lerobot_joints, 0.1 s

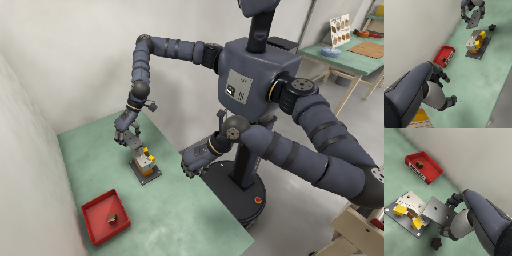R joints 101 47 -109 110 59 -58 66, 568 -163 143, 0 0 -100, 99 16 0, 46, tips 15 16 124, 24 77 125, 6 77 125, -10 43 56, -22 42 51. L joints 82 62 -74 128 72 -69 35, 466 167 202, 0 0 -100, -84 54 0, 22, tips 15 -21 124, 16 -73 125, 7 -43 74, -10 -40 66, -22 -39 59. Torso joints 724. Base. Camera 688 466 737, -43 -60 -68, -81 59 -1
{"right_j1.pos": 101.3, "right_j2.pos": 46.6, "right_j3.pos": -109.3, "right_j4.pos": 110.2, "right_j5.pos": 59.0, "right_j6.pos": -57.7, "right_j7.pos": 66.3, "right_grip.pos": 48, "right_thumb_x.pos": 15.0, "right_thumb_y.pos": 15.7, "right_thumb_z.pos": 124.1, "right_index_x.pos": 23.9, "right_index_y.pos": 77.1, "right_index_z.pos": 125.3, "right_middle_x.pos": 5.6, "right_middle_y.pos": 77.1, "right_middle_z.pos": 124.9, "right_ring_x.pos": -9.8, "right_ring_y.pos": 42.8, "right_ring_z.pos": 56.3, "right_little_x.pos": -21.8, "right_little_y.pos": 41.8, "right_little_z.pos": 51.2, "left_j1.pos": 81.7, "left_j2.pos": 61.6, "left_j3.pos": -73.6, "left_j4.pos": 127.9, "left_j5.pos": 71.5, "left_j6.pos": -68.7, "left_j7.pos": 35.3, "left_grip.pos": 23, "left_thumb_x.pos": 15.0, "left_thumb_y.pos": -20.6, "left_thumb_z.pos": 124.2, "left_index_x.pos": 15.6, "left_index_y.pos": -72.7, "left_index_z.pos": 125.5, "left_middle_x.pos": 6.6, "left_middle_y.pos": -43.2, "left_middle_z.pos": 73.7, "left_ring_x.pos": -9.8, "left_ring_y.pos": -40.3, "left_ring_z.pos": 65.6, "left_little_x.pos": -21.5, "left_little_y.pos": -39.2, "left_little_z.pos": 59.2, "t1.pos": 724.3, "forward.pos": 0.0, "left.pos": 0.0, "turn_left.pos": 0.0}

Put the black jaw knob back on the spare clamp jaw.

{"right_j1.pos": 99.9, "right_j2.pos": 41.2, "right_j3.pos": -107.9, "right_j4.pos": 110.3, "right_j5.pos": 56.2, "right_j6.pos": -63.0, "right_j7.pos": 75.4, "right_grip.pos": 33, "right_thumb_x.pos": 16.2, "right_thumb_y.pos": 39.6, "right_thumb_z.pos": 119.2, "right_index_x.pos": 22.9, "right_index_y.pos": 65.0, "right_index_z.pos": 123.3, "right_middle_x.pos": 5.9, "right_middle_y.pos": 65.7, "right_middle_z.pos": 122.0, "right_ring_x.pos": -10.0, "right_ring_y.pos": 42.2, "right_ring_z.pos": 55.8, "right_little_x.pos": -21.1, "right_little_y.pos": 41.0, "right_little_z.pos": 52.0, "left_j1.pos": 81.7, "left_j2.pos": 61.6, "left_j3.pos": -73.6, "left_j4.pos": 128.0, "left_j5.pos": 71.5, "left_j6.pos": -68.8, "left_j7.pos": 35.3, "left_grip.pos": 23, "left_thumb_x.pos": 15.2, "left_thumb_y.pos": -20.8, "left_thumb_z.pos": 124.2, "left_index_x.pos": 15.9, "left_index_y.pos": -73.4, "left_index_z.pos": 125.4, "left_middle_x.pos": 6.6, "left_middle_y.pos": -43.8, "left_middle_z.pos": 73.2, "left_ring_x.pos": -9.9, "left_ring_y.pos": -41.2, "left_ring_z.pos": 64.9, "left_little_x.pos": -21.0, "left_little_y.pos": -39.0, "left_little_z.pos": 58.4, "t1.pos": 724.2, "forward.pos": 0.0, "left.pos": 0.0, "turn_left.pos": 0.0}
